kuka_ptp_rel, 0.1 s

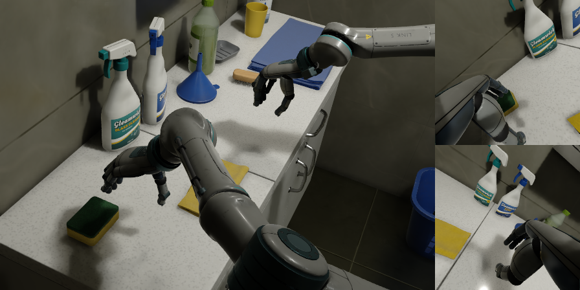R joints 137 43 42 94 90 49 -153, 639 -190 1006, 1 11 -99, 100 7 2, 40, tips 15 20 122, 21 75 123, 4 75 123, -12 75 120, -27 78 107. L joints 122 37 54 85 66 66 -133, 676 193 966, 1 -3 -100, -97 -25 0, 85, tips 15 2 122, 21 -97 121, 4 -98 123, -13 -99 119, -28 -96 101. Torso joints 747. Camera 142 731 1689, 44 -65 -62, -77 -62 10

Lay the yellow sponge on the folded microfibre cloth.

R: PTP_REL {A1 0.31, A2 0.43, A3 -0.16, A4 -0.10, A5 -0.06, A6 0.31, A7 -0.11}
L: PTP_REL {A1 -1.73, A2 -0.72, A3 0.25, A4 -4.48, A5 1.62, A6 -1.08, A7 -3.73}
